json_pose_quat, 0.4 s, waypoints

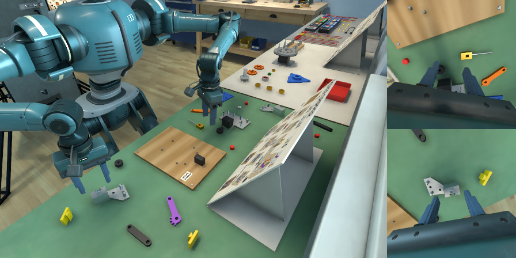R 352 -321 893, 0 0 -100, -32 -95 0, 54. L 415 114 886, 0 0 -100, -87 50 0, 52. Base. Camera 796 -446 1352, -50 61 -61, 79 62 -2
{"right": {"position": [0.352, -0.321, 0.893], "rotation": [0.002, 0.987, -0.163, 0.002], "gripper": 0.054}, "left": {"position": [0.415, 0.114, 0.886], "rotation": [0.000, 0.500, -0.866, 0.003], "gripper": 0.052}, "base": [0.000, 0.000, 0.000]}

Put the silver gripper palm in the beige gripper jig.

{"left": {"position": [0.458, 0.182, 0.883], "rotation": [-0.002, 0.672, -0.741, -0.001]}}
